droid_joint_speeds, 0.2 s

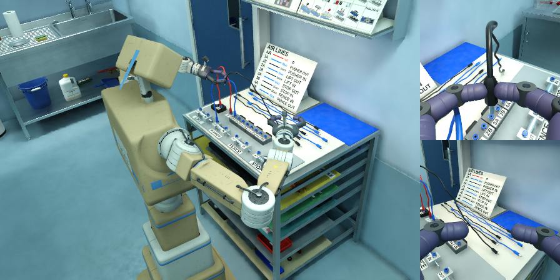R joints 61 74 -63 121 -8 4 172, 480 -202 375, 64 76 -9, 77 -64 0, 40, tips 0 -29 130, 0 28 130. L joints 88 83 -93 110 -13 18 171, 489 305 321, 66 -69 -29, -73 -69 -1, 6, tips 0 12 130, 0 -10 131. Torso joints 584. Base. Camera -249 -1185 1157, 31 75 -58, 89 -44 -10

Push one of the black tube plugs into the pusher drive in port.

[0.00, 0.00, 0.00, 0.01, 0.00, -0.01, 0.00, 0.68, 0.000, 0.000, 0.000, 0.000, 0.000, 0.000, 0.00, 0.01, 0.00, 0.00, 0.00, 0.01, 0.00, 1.00, 0.000, 0.000, 0.000, 0.000, 0.000, 0.000, 0.000, 0.036, -0.160, 0.36]
